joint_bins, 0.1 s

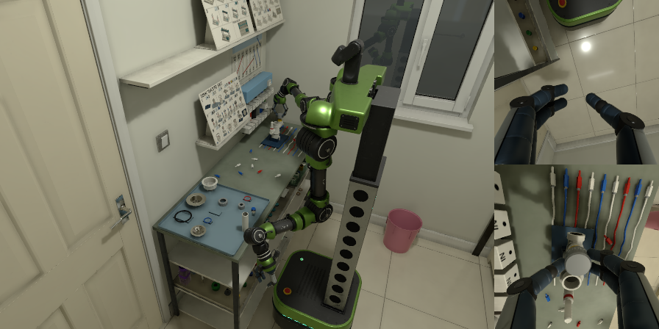R joints 49 59 39 31 -79 120, 586 -724 965, -8 0 -100, -98 -18 8, 28, tips 0 -23 145, 12 23 146, -12 22 146. L joints 58 -16 114 -40 -103 -86, 160 477 765, 0 0 -100, -94 35 0, 26, tips 0 22 146, 12 -21 146, -12 -21 146. Torso joints 607. Base. Camera -169 1314 1980, 37 -74 -56, -89 -45 0

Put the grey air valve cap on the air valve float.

128 128 128 128 128 128 27 128 128 128 128 128 128 128 128 128 128 128 128 128 128 128 53 128 128 128 128 128 128 128 128 128 128 128 128 128
